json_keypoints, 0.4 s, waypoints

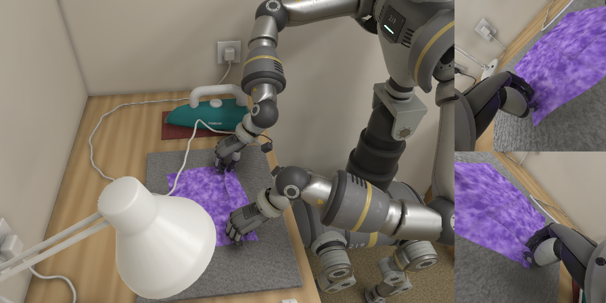R 557 109 924, -1 1 -100, 100 3 -1, 1, tips 13 37 102, 18 55 104, 4 46 105, -11 46 102, -23 48 92. L 544 321 925, -1 0 -100, -100 -4 1, 14, tips 13 -32 103, 18 -63 105, 3 -55 105, -11 -51 102, -23 -53 92. Camera 642 781 1633, -9 -72 -69, -99 12 1
{"right": {"points": [557.5, 108.2, 1044.1, 546.0, 108.5, 924.2, 567.2, 109.2, 924.0], "thumb": [13.2, 36.7, 102.4], "index": [17.9, 55.2, 104.4], "middle": [3.7, 45.8, 104.5], "ring": [-10.8, 46.4, 101.9], "little": [-22.9, 47.6, 91.7]}, "left": {"points": [545.0, 321.5, 1044.5, 526.6, 320.5, 924.7, 560.8, 321.9, 924.3], "thumb": [13.0, -31.8, 103.4], "index": [17.8, -62.7, 104.8], "middle": [3.3, -54.5, 104.7], "ring": [-10.7, -51.4, 102.3], "little": [-23.2, -52.5, 92.1]}}

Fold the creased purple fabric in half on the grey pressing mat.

{"right": {"points": [557.0, 108.0, 1040.8, 545.7, 108.1, 920.9, 565.7, 108.8, 920.7], "thumb": [13.3, 42.6, 100.4], "index": [17.8, 51.7, 104.1], "middle": [3.7, 43.6, 104.2], "ring": [-10.8, 46.2, 101.9], "little": [-23.4, 47.5, 91.7]}, "left": {"points": [544.5, 321.7, 1040.5, 531.8, 320.9, 920.7, 553.4, 321.8, 920.4], "thumb": [13.5, -40.3, 100.9], "index": [17.9, -57.6, 104.9], "middle": [3.2, -51.2, 104.4], "ring": [-10.5, -53.1, 102.3], "little": [-22.9, -54.8, 91.7]}}
